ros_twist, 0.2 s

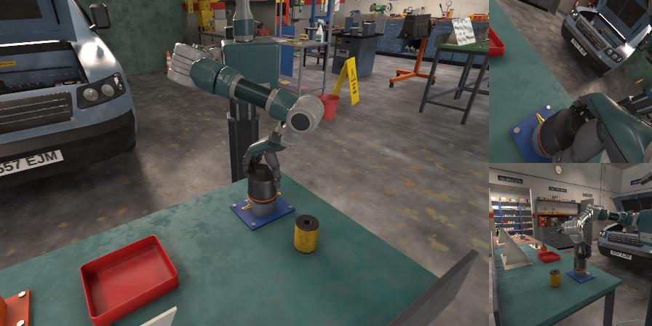R 518 -13 112, 0 -1 -100, -68 -73 0, 78, tips 15 -1 125, 21 92 125, 4 91 125, -12 89 121, -27 89 109. Base. Camera 1160 -119 531, -86 8 -50, 11 99 -3

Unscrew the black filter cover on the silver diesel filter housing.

twist: {linear: {x: -0.002, y: 0.000, z: 0.003}, angular: {x: 0.00, y: 0.01, z: 1.99}}
gripper: {position: 0.061}
thumb: {thumb_x: 0.004, thumb_y: 0.114, thumb_z: 0.007}
index: {index_x: 0.000, index_y: -0.041, index_z: 0.003}
middle: {middle_x: 0.000, middle_y: 0.006, middle_z: 0.000}
ring: {ring_x: 0.000, ring_y: 0.008, ring_z: 0.000}
little: {little_x: -0.001, little_y: 0.010, little_z: 0.001}
cmd_vel: {linear: {x: 0.000, y: 0.000}, angular: {z: 0.00}}
